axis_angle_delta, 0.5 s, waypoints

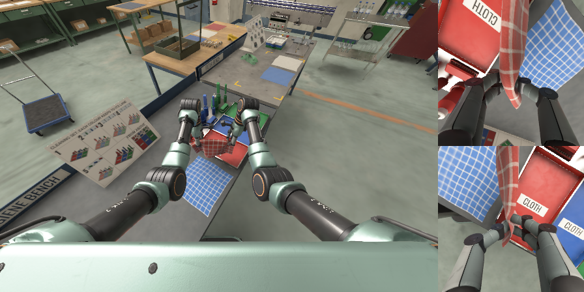R 597 -57 158, -5 26 -97, 100 0 -5, 0, tips 0 -8 144, 12 6 145, -12 7 145. L 596 102 147, -6 -5 -100, -100 -1 6, 0, tips 0 8 145, 12 -7 145, -12 -7 146. Base. Head 0 54. Camera 131 1 772, 58 0 -81, 0 -100 0

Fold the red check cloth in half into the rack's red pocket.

right position: -0.1 0.0 0.0; rotation: -0.20 -0.97 0.10 0.1; thumb: 0.0 0.1 0.0; index: 0.0 -0.2 -0.1; middle: 0.0 -0.3 -0.1
left position: -0.1 0.0 0.0; rotation: -0.12 -0.99 -0.05 0.1; thumb: 0.0 -0.3 0.0; index: 0.0 0.3 -0.1; middle: 0.0 0.3 -0.1
base: 2.8 1.9 -6.2
